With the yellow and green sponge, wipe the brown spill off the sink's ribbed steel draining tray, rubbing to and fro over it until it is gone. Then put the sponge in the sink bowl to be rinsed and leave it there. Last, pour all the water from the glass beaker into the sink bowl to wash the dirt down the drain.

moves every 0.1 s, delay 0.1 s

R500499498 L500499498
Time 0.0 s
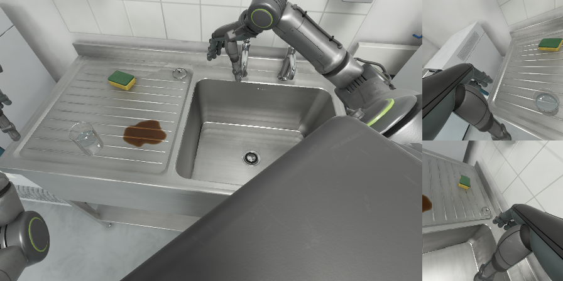C556 R510613401500600500439500579114t518487647i525624648m505625649r485625645l467623622e598598355 L374604340500600500561500420114t518513647i525376648m505376649r485375645l467377622e402616268

R495499502
R488499506501499501500
R474500516501497502500
R459502525501496503500
R447504533501495503500
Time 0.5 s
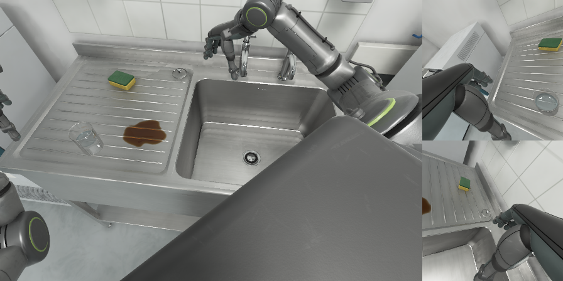C556 R506613404499600500438499579114t518487647i525624648m505625649r485625645l467623622e594600356 L374604340500600500561500420114t518513647i525376648m505376649r485375645l467377622e402616268

R439505536502494503500
R435505536502493503500
R433506535502493502500
R432507533502492502500
R431508530502492502500
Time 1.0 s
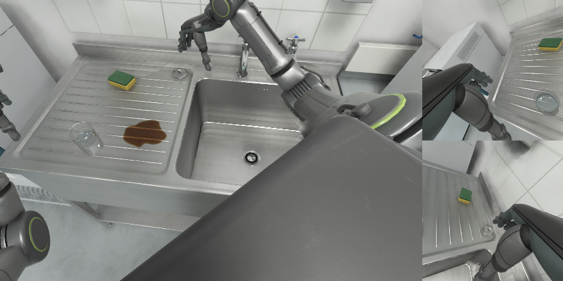C556 R486615417495600500433497574114t518487647i525624648m505625649r485625645l467623622e566610361 L374604340500600500561500420114t518513647i525376648m505376649r485375645l467377622e402616268

R429509527503492502500
R428510525503492501500
R427511522503491501500
R426511519503491500500
R425512515503490500500
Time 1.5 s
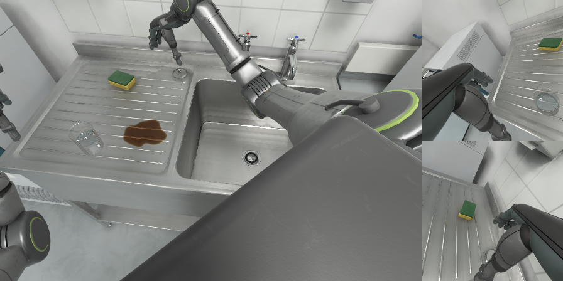C556 R456620429494600501424495565114t518487647i525624648m505625649r485625645l467623622e537609363 L374604340500600500561500420114t518513647i525376648m505376649r485375645l467377622e402616268

R425512512503490499500
R424512508503489499500
R424512505503489498500
R428511502503489498500
R435510500503490498500
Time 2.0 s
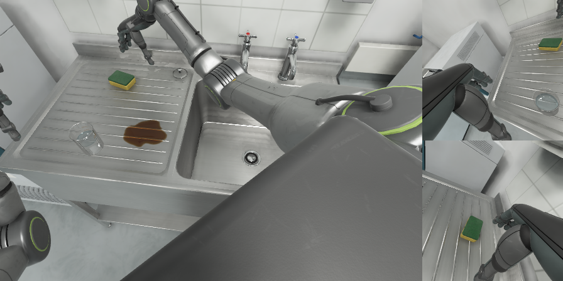C556 R431625434496600501416496555114t518487647i525624648m505625649r485625645l467623622e511599363 L374604340500600500561500420114t518513647i525376648m505376649r485375645l467377622e403616268

R442508498503490499500
R452507497503492499500
R460505496503493499500
R473503496
hold
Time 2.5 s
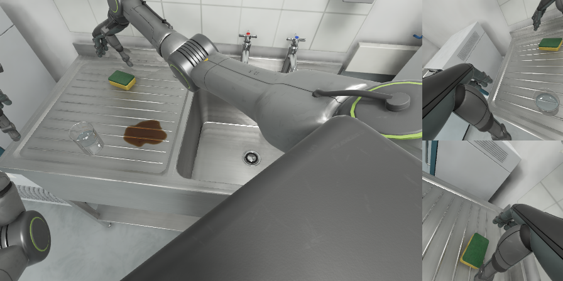C556 R409629434498600503410497543114t518487647i525624648m505625649r485625645l467623622e491582361 L375604339500600500561500420114t518513647i525376648m505376649r485375645l467377622e403616268

R495499498
hold
hold
hold
hold
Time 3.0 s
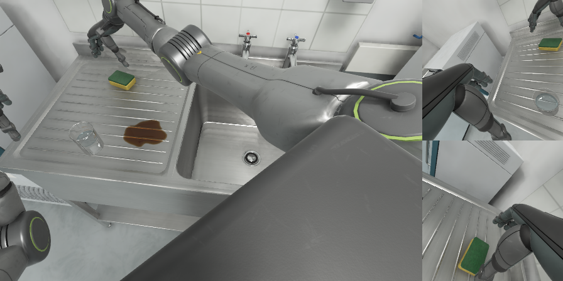C556 R404629435498600504409497542114t518487647i525624648m505625649r485625645l467623622e487577361 L375604339500600500561500420114t518513647i525376648m505376649r485375645l467377622e403616268

R502501497 L500502499
R502508497e497502500 L500508499e498508500
R502517497e497511500 L501517499e498517500
R502526497e496520500 L501527499e499527500
R502533497e496523500 L500534499e500532498
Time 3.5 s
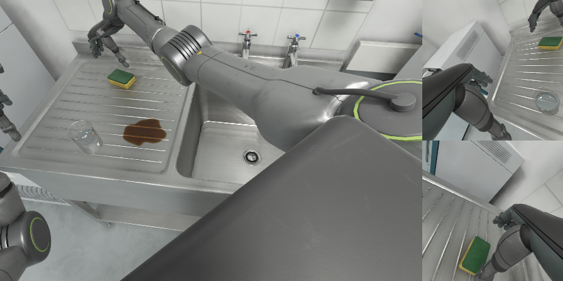C556 R404630435498600504409497542114t518487647i525624648m505625649r485625645l467623622e487576361 L374604340500600500561500420114t518513647i525376648m505376649r485375645l467377622e403615268

R502534497e496523500 L500535499e501533498
R502532496e496523500 L500533498e500532498
R502528496e496522500 L501529498e499530499
R502527496e496522500 L501528498e499529500
R502527497e496521500 L501528499e499529500
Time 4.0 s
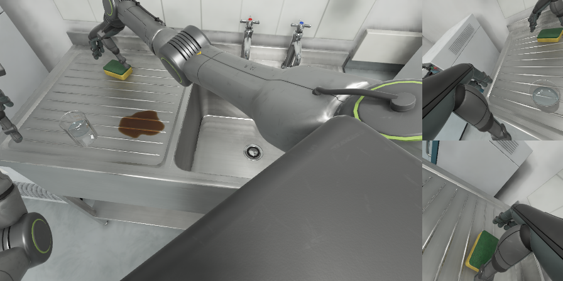C556 R404631435498600504409497542114t518487647i525624648m505625649r485625645l467623622e487576361 L374606339500600500561500420114t518513647i525376648m505376649r485375645l467377622e404616268

R502526497e496522500 L501527499e498528501
R502521497e497521501 L500522499e495524502
Re497513501
R502505497
hold
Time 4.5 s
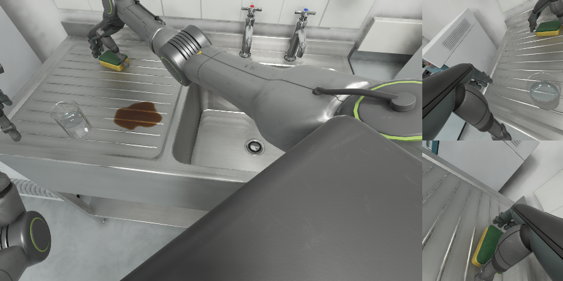C556 R404630435498600504409497542114t518487647i525624648m505625649r485625645l467623622e487576361 L374604339500600500561500420114t518513647i525376648m505376649r485375645l467377622e403616268

hold
hold
hold
Rt500501501i500498501m500498500r500498500l500499501
Rt500505501i500495501m500495500r500495500l500496502
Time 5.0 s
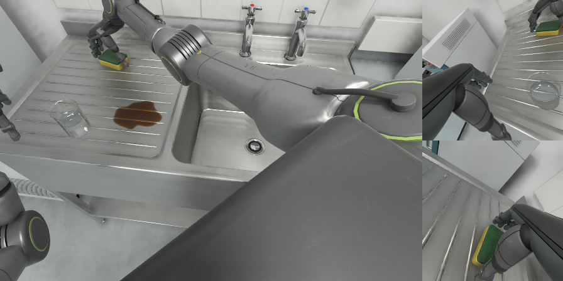C556 R404629435498600504409497542114t518487647i525624648m505625649r485625645l467623622e487576361 L374604340500600500561500420114t518513647i525376648m505376649r485375645l467377622e403616268

Rt500508501i500492501m500492500r500492500l500494503
Rt500510500i500491500m500490500r500490500l500493503
Rt500510500i500491500m500489500r500490500
Rt500510500i500490500m500489500r500490500l500496502
Rt500510500i500490500m500489500r500490500l501495503
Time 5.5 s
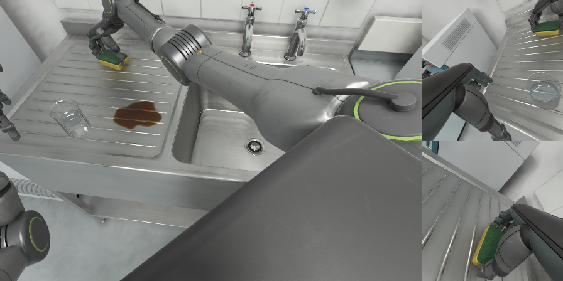C556 R404629435498600504409497542095t518499648i525612650m505613649r485613645l467615626e487576361 L374604340500600500561500420114t518513647i525376648m505376649r485375645l467377622e403616268

Rt500506500i500491500m500495500r500495500l501492503
R502497497t500506500i500496500m500495500r500495500l501492503
R502491495t500501500i500501500m500499500r500496500l500497501
R503484493500499500500t500508501i500498500m500498500r500495500l499498499
R506479486500498500500t500515501i500494500m500497500r500496500
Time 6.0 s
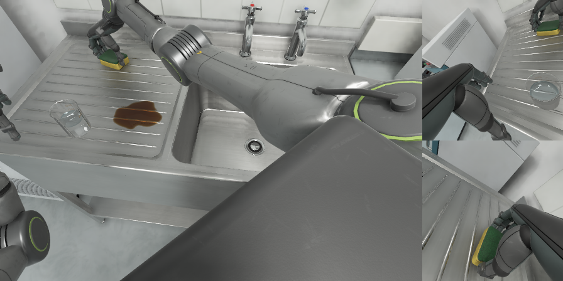C556 R404629435498600504409497542082t518504648i525604649m505604649r485604645l468604631e487577361 L374604340500600500561500420114t518513647i525376648m505376649r485375645l467377622e403616268

R509478480500497500500t500519500i500491500m500495500 L501499499
R512479473500496500500t500516499i500492500r500497500l500499500
R516484466500495500500t500514498i500492499m500494499r500495500l500497500
R520489459500493500500t500510499i500493499m500493499r500493500l500494500
R523493452500492500500t499505500i500495500r500492500l500494500
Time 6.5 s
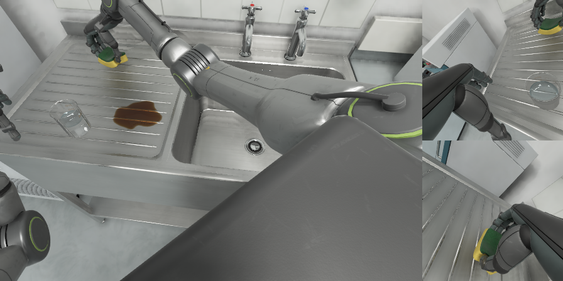C556 R408621426498600505407496537063t519518648i525597649m505600649r485599645l467599630e492587360 L374604340500600500561500420114t518513647i525376648m505376649r485375645l467377622e403616268

R526495446499491500500t499503500i500496500m500494500r500492500l500494500
R526495446499491499500t499502500i500497500m500496500
R523496454499492499500t499502500i500498500
R517497466499494499500
R510498480t499503500
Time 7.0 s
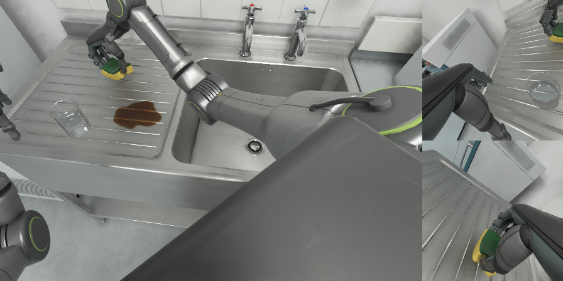C556 R417619408497600506404495527064t519514648i525595649m505596649r485592645l467592630e501605354 L374604340500600500561500420114t518513647i525376648m505376649r485375645l467377622e403616268

Rt499503499i500499500
hold
hold
Rt500504500
hold
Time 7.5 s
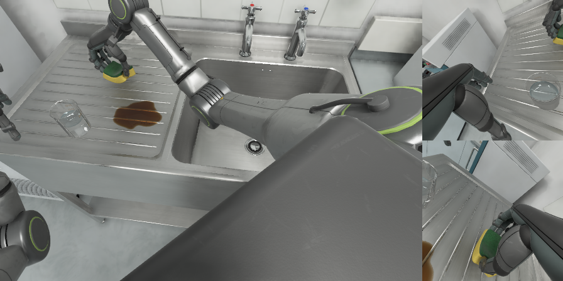C556 R418619405497600505403496525066t518512648i525596649m505596649r485592645l467592630e502608353 L374604340500600500561500420114t518513647i525376648m505376649r485375645l467377622e403616268

hold
hold
R501498498
hold
hold
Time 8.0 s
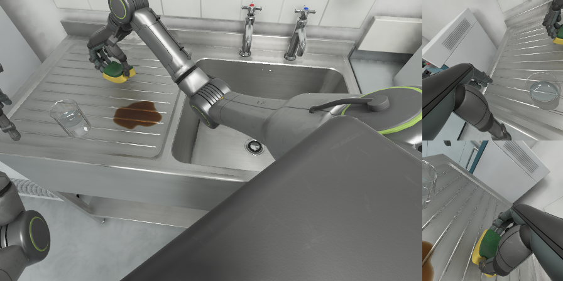C556 R418619405497600505403496525067t518511648i525596649m505596649r485592645l467592630e502607353 L374604340500600500561500420114t518513647i525376648m505376649r485375645l467377622e403616268

hold
R500498498
R500496498 L500497499
R500491498e498490501 L500492499e499492500
R500484499e498483501 L500484499e499485500
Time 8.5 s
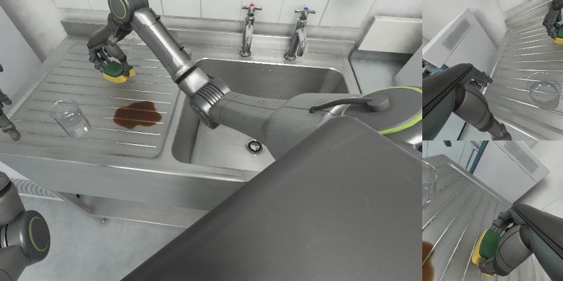C556 R418619404497600504403496525067t518511648i525596649m505596649r485592645l467592630e502608353 L374604340500600500561500420114t518513647i525376648m505376649r485375645l467377622e403616268

R500476499e498475501 L501476498e499477500
R501469499e498470502 L501469498e497471501
R501465498e498467502 L501466498e496468502
R501466499e498467502 L500466499e497468501
R500467499e498467502 L500467499e497468501
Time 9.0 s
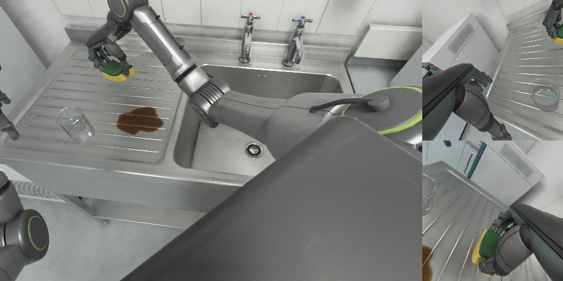C556 R418617404497600505403496525067t518511648i525596649m505596649r485592645l467592630e502608353 L374603340500600500561500420114t518513647i525376648m505376649r485375645l467377622e402617269

R500470499e498468501 L500470499e498470500
R500469499e498469501 L501470499e499470500
R500469498e498469501 L501470499e499470500
R501470498e498469500 L501471499e499471500
R501470498e498469500 L501470499e499471500
